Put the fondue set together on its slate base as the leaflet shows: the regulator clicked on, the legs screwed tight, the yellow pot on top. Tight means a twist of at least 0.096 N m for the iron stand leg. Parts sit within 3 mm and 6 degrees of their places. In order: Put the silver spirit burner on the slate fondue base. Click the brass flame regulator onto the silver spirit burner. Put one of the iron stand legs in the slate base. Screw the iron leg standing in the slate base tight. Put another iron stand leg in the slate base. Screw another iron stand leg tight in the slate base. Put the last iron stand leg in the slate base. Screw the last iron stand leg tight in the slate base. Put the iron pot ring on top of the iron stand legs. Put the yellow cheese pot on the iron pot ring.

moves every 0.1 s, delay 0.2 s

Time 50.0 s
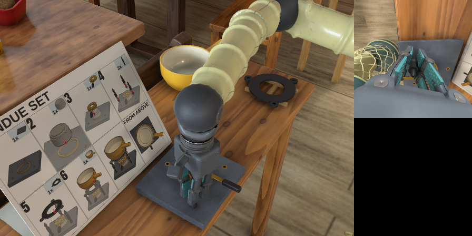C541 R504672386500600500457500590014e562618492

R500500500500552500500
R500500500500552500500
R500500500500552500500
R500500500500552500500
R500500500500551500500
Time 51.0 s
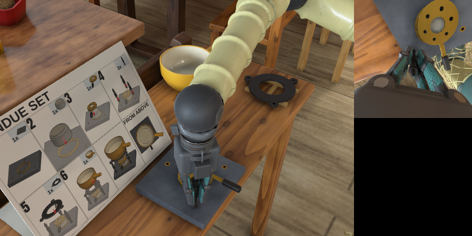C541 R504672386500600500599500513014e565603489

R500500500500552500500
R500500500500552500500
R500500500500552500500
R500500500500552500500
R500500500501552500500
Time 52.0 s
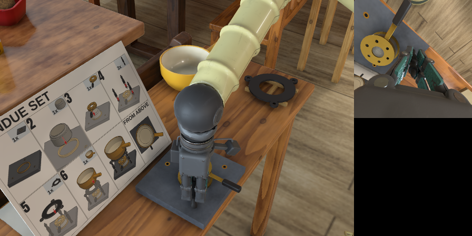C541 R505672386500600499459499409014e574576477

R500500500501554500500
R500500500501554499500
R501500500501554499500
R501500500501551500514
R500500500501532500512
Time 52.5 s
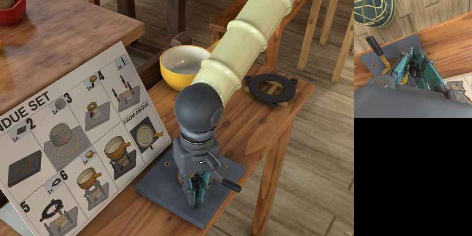C541 R504672386500600499402500479014e579564466

hold
hold
hold
hold
hold
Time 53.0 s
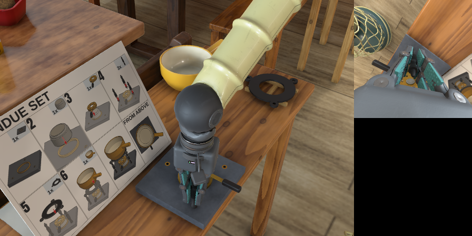C541 R504672386500600500404500528017e583558458

hold
R501500500500496500500
R501500500500477500500
R500500500500457500500
R499500501500448500500
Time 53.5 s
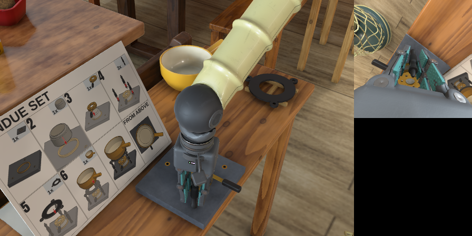C541 R504672386500600500403500525026e583558459

R500500500500446500500
R501500499500446500500e487525523
R500500500500446500500
R500500500500446500500
R500501500500446500500
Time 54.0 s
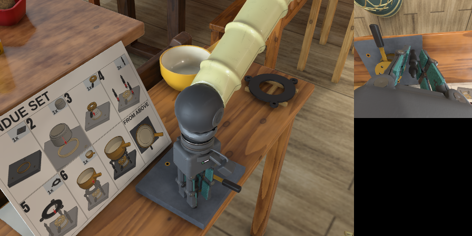C541 R505672386500600500423500436026e576571473

R500500500500446500500
R500500499500446500500
R500501499500447500500
R500501500501448500500
R501500500500448500500
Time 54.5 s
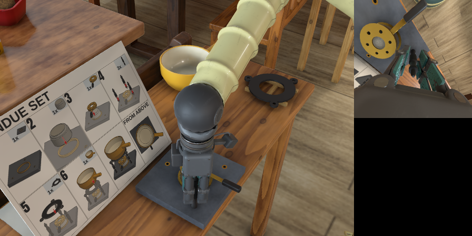C541 R505672386500600500516500401026e570586483

R501500500500448500500
R500500500500449500500
R500500499500449500500
R500500500500448500500
R500500500500448500500
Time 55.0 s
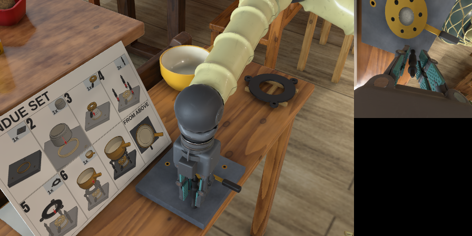C541 R505672386500600500595500469026e565601489

R500500500500449500500
R500501500501449500500
R500501500501448500500
R501500499500448500500
R500500499500449500500
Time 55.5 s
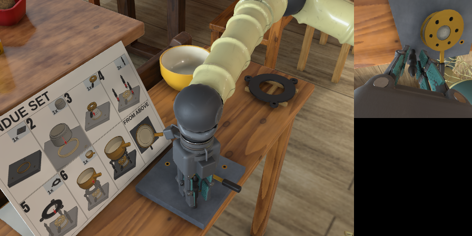C541 R504672386500600500584500554026e564608491

R500500500500449500500
R500501500500448500500
R500500500500448500500
R501499500500449500500
R500500500500449500500
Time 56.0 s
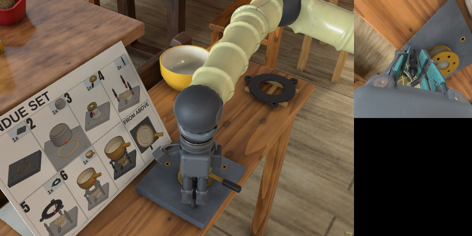C541 R504672386500600500500500600026e562616492

R500500500500453500500
R500500500500472500500
hold
hold
R500500500500500500474
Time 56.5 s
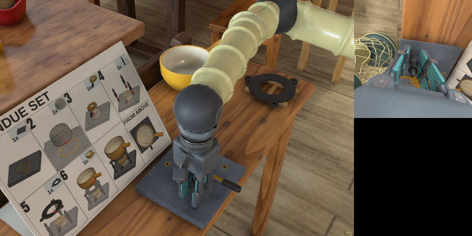C541 R504672386500600500425500567026e561622492

hold
hold
hold
hold
hold
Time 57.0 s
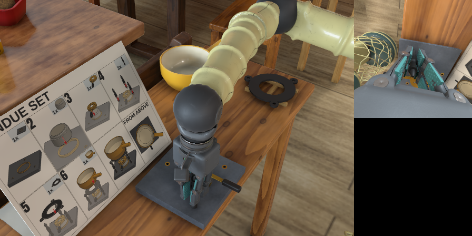C541 R504672386500600500425501567014e561622492

R500500500501522500500e500498499
R500500500501543500500
R500500500500549500500
R500500500500549500500
R500500500500550500500
R500500500500551500500
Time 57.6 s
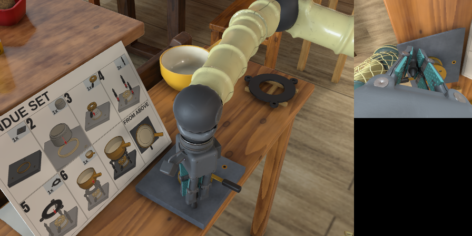C541 R504672386500600500468500595014e561619492

R500500500501551500500
R500500500501552500500
R500500500500552500500
R500500500500552500500e503487497
R500500500501552500500
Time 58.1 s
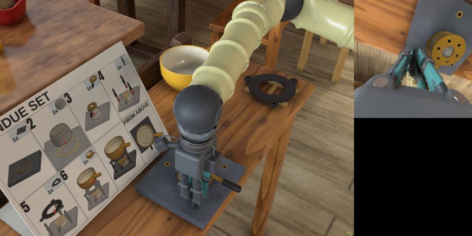C541 R504672386500600500568500573013e563609491

R500500500500551500500
R500500500500551500500
R500500500500552500500
R500500500500552500500
R500500500501552500500
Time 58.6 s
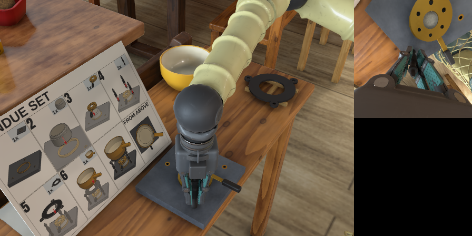C541 R504672386500600499600500493013e565602489

R500500500501552500500
R500500500500552500500
R500500500500552500500
R500500500500553500500
R500500500501554500500
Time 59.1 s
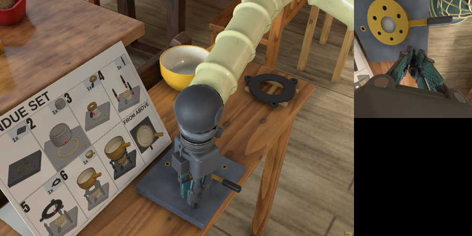C541 R505672386500600499539500408013e569588484

R500500500501554499500
R501500500500554500500
R501500500501554500500
R500500500501554500500
R500500500501554500500
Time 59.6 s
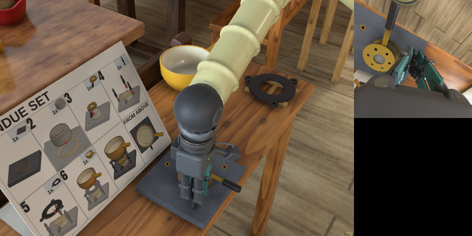C541 R505672386500600499441499419013e574575476

R500500500501554499500
R500500500501554499500
R500500500501552500514
R500500500501534500512
R500500500501512500500
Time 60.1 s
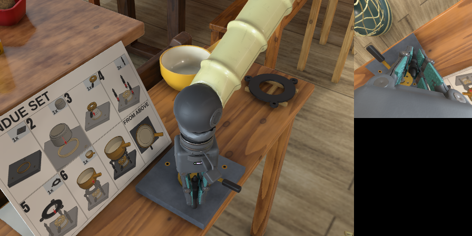C541 R504672386500600499400500500013e579564465

hold
R500500500500497500500
R501499499500479500500
R500500500500458500500
R500500501500448500500e487523525
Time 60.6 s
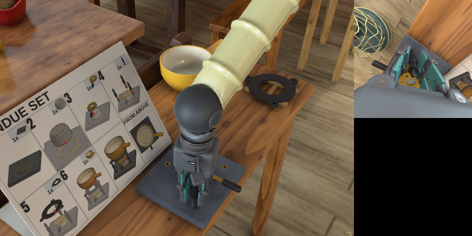C541 R504672386500600500404500528026e582560460

R500500500500445500500
R501500499500445500500
R500501500500446500500
R500501501500446500500
R500500500500446500500
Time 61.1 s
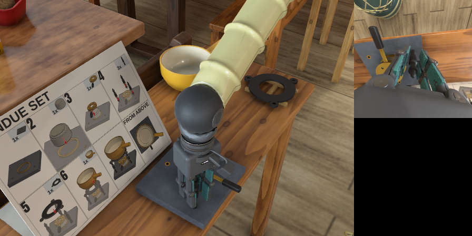C541 R505672385500600500421500439026e575572474

R500500500500446500500
R500500500500446500500
R500500499500446500500
R500500499500447500500
R500501500500449500500
